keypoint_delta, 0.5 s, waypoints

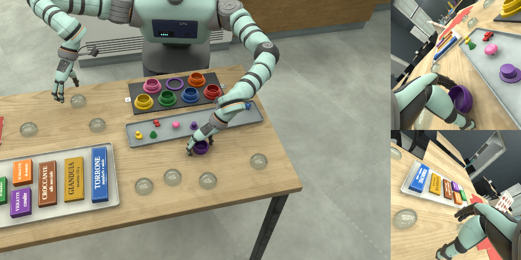R -398 891 925, 0 100 0, -44 0 -90, 71, tips 13 -3 105, 18 81 106, 4 81 105. L 53 1007 788, 0 100 0, 87 0 49, 71, tips 13 2 105, 18 -81 105, 4 -82 105. Base. Camera 1822, 3 76 65, 100 -3 0

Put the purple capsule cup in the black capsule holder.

R500500500i500500500m500500500 L500500500478500487523500513t500487500i500514500m500516500
